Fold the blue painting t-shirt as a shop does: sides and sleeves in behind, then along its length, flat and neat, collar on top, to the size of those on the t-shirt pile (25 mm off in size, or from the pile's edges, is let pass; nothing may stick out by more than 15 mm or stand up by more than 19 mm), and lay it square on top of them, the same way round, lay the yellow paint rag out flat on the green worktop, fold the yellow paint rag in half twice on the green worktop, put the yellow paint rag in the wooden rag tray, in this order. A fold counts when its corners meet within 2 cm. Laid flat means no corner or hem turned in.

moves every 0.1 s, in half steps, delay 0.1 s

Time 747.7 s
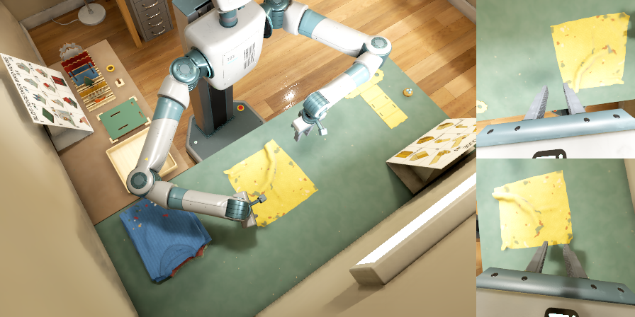C569 R521827316523596517534509406040e426769329 L571813394500600500416500446040e632748453

R534478493485480516500e576462481
R530478491484480515500
R526476492485482514500e563462488
R522476491485484514500
R519476491487488512500e551464493
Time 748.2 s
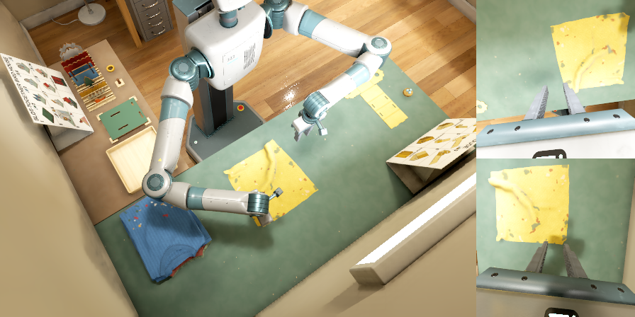C569 R528823314509599509547504412040e439762325 L571813394500600500416500446040e632748453

R517476492488490511500
R513478493490490510500
R510482496491492508500
R507486496494494505500
R506488497496496504500e517486501
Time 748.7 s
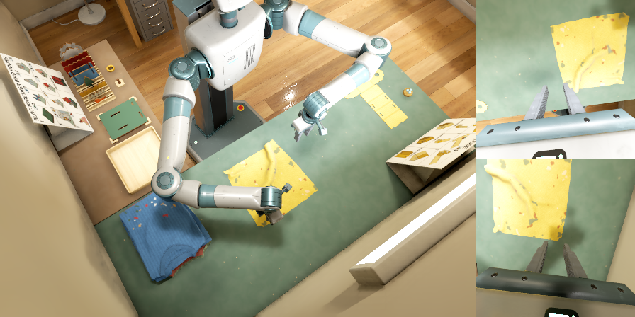C569 R531819312501600502553501415040e446757325 L571813394500600500416500446040e632748453

hold
hold
hold
hold
hold
R507524504499500501503 L485526511500500500492
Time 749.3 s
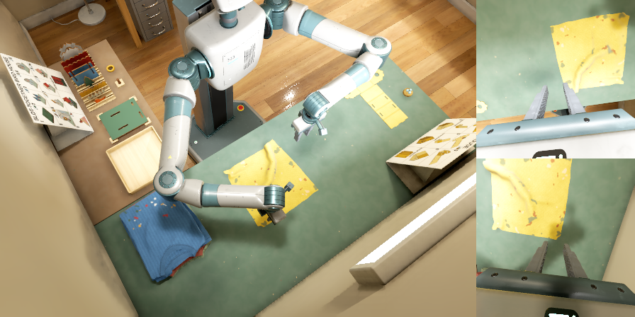C569 R532818311500600501554500416040e447755325 L571813394500600500416500446040e632748453

R513554505499500501496 L468554519500500500485
R517576503 L457576524
R518582502 L453578522500500500491e488546478
R517584501 L450578525
R515584502499500499496 L449578528500500500493
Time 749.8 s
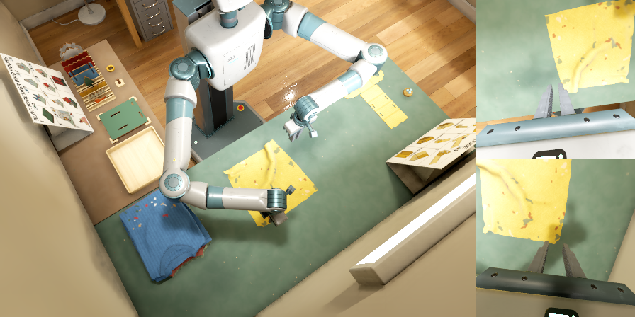C569 R535833311499600500554501416036e451762325 L563827397500600500416500446016e629756449

R514586503 L448580529
R514584503 L451580527500500500493
R511572503e521532505 L452580525
R506556503 L455578525
R501544501 L464566520
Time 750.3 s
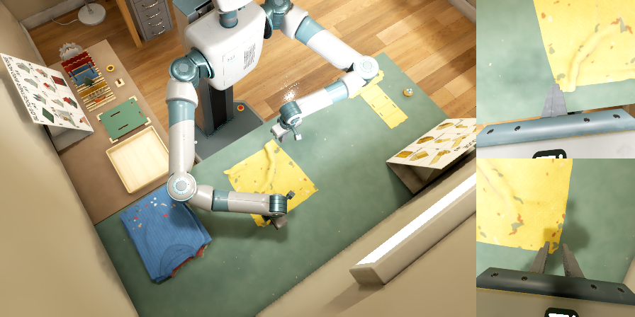C569 R537850311500600500554500416032e454770326 L552845403500600501416501446000e625769444

R500542503 L474556513
R500536503 L481546509
R501530501 L484546509
R501524501 L483544511
R500522503 L483542508
